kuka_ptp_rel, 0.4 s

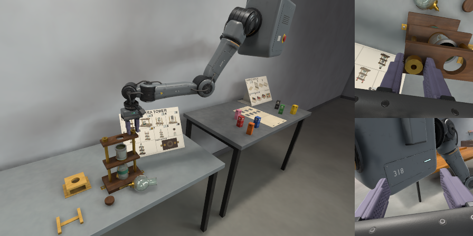R joints 53 71 -59 131 -30 78 -119, 227 -136 755, -71 70 10, 70 71 4, 81. L joints 12 18 57 70 -16 -93 -59, 327 675 294, 0 0 -100, 27 96 0, 34. Torso joints 678. Base. Camera -353 1162 757, 57 -70 -42, -76 -65 5

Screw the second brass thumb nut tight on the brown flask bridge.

L: PTP_REL {A1 0.33, A2 -0.42, A3 -4.39, A4 0.20, A5 22.54, A6 0.08, A7 29.43}
